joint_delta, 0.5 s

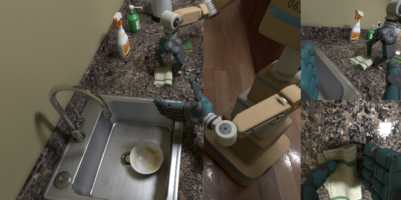R joints 7 39 103 -140 105 60, 419 -432 903, 1 -1 -100, -64 77 -1, 59, tips 0 -46 181, 43 39 184, 14 39 184, -14 39 184, -43 39 184. L joints 45 -5 33 89 -74 -1, 591 -169 991, 0 -99 -11, -97 -2 23, 156, tips 0 97 180, 43 -93 183, 14 -93 183, -14 -93 183, -43 -93 183. Torso joints 630. Camera 974 258 1650, -32 -56 -77, -81 58 -8

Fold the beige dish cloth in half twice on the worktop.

R496506527490506494488t500507500i500494500m500494500r500494500l500494500 L499500501500500501500
